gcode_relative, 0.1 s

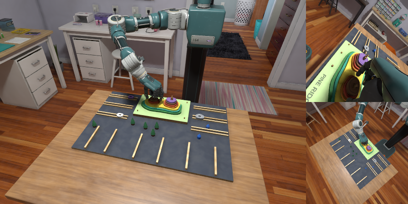R 479 -199 78, 0 1 -100, 5 100 1, 37, tips 15 11 124, 15 82 126, 6 43 74, -10 39 63, -21 39 58. Camera 1282 -30 667, -78 -17 -60, -21 98 0

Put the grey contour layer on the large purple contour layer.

G91 G1 X0.4 Y0.0 Z1.6 A0.0 B0.0 C0.0 S37.2
M100 (ring) 0.0 0.0 1.2
M100 (little) 0.0 -0.1 1.2
